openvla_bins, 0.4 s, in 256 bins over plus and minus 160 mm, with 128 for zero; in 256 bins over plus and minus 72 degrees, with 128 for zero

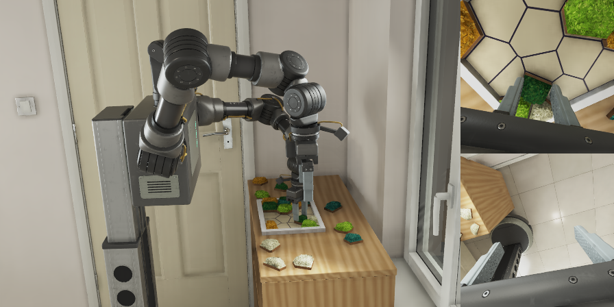R 179 78 1263, 5 95 30, -4 30 -95, 110. L 271 240 2067, 5 95 30, 70 -25 67, 42. Base. Camera 895, -5 -95 -30

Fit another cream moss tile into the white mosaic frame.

128 128 128 128 128 128 255 127 121 126 128 128 128 97 128 128 128
